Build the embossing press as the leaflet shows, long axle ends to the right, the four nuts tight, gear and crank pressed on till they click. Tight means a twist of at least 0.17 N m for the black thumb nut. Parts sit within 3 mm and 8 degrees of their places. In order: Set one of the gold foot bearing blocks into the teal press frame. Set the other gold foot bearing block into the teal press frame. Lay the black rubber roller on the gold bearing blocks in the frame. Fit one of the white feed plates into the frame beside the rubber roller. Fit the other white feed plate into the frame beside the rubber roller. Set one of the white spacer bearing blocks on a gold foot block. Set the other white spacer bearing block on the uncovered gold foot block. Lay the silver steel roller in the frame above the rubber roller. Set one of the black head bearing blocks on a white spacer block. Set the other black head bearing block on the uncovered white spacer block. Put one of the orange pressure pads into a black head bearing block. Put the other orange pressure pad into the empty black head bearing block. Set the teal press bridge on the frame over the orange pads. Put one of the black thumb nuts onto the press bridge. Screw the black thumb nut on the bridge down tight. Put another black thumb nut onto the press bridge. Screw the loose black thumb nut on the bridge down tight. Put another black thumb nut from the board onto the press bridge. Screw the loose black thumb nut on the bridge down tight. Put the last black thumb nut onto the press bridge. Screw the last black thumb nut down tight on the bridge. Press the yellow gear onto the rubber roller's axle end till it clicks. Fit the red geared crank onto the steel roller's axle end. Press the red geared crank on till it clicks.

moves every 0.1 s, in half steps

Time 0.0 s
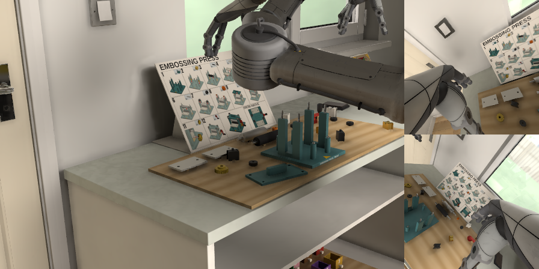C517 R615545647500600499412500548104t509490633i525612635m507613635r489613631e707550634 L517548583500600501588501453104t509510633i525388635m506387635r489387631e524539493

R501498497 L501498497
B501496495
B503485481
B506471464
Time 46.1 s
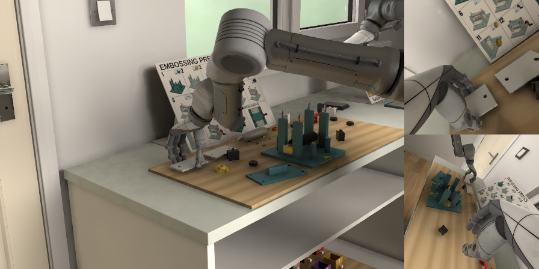C517 R614583663500600500403500475030t515527634i525574635m507574635r489575631e725543663 L485625595500600502571501429053t513485634i525416636m506416635r488417631e517533499

Lt501483498i499506499m500503499r500501500
Lt501484498i500509499m500506499
Lt501485498i500510499
Lt501485498
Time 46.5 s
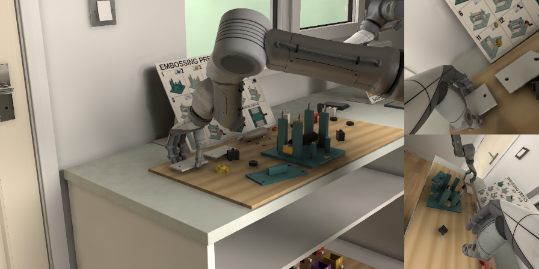C517 R614583663500600500403500475030t515527634i525574635m507574635r489575631e725543663 L485625595500600502571501429051t513484634i525417636m506416635r488416632e517533499

Lt501485498
Lt501485498
L502494499t501485498
L503478498t501485498
L506456499t501485498
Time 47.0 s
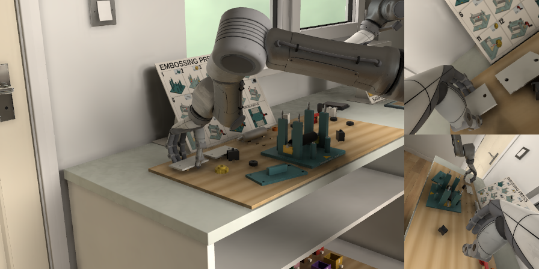C517 R614583663501600500403500475030t515527634i525574635m507574635r489575631e725543663 L485623595500600502571501429051t513484634i525417636m506416635r488416632e517532499

L520430507t501485498
L539412515t501485498e518442508
L548402518t501485498e524434509
L551402519t501485498e526438508
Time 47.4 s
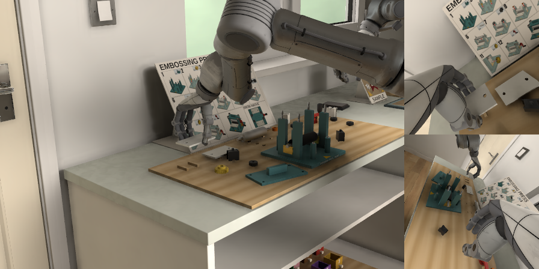C517 R614583663501600500403500475030t515527634i525574635m507574635r489575631e725543663 L492605598500600503571502429051t513484634i525417636m506416635r488416632e521520498

L556410521t501485498e526444513
L563418524t501485498
L574428528t501485498
L586438533t501485498
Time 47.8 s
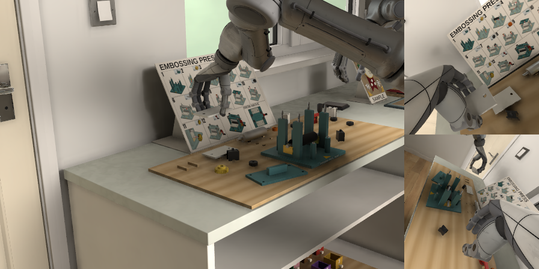C517 R614583663501600500403500475030t515527634i525574635m507574635r489575631e725543663 L506588603500600502571502430051t513484634i525417636m506416635r488416632e526510499

L595456535t500485498e525462543
L600470536t500485498r500503499e528466551
L601482538t500485498e527476558
L602492540499500498500t500485498e528482564
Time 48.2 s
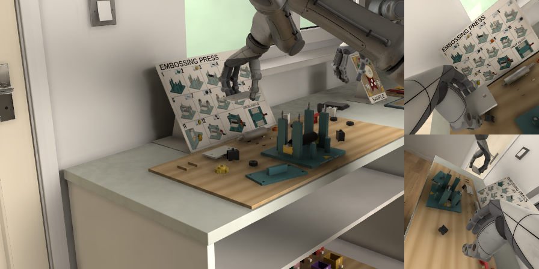C517 R614583663501600500403500475030t515527634i525574635m507574635r489575631e725543663 L527581611500600502571502430051t513484634i525417636m506416635r488417631e532502509

L602496540t500484498e530484568
L601500538t500484498r500502500e531486570
L597518536t500484498e529498573
L588542532t500484498e524514576
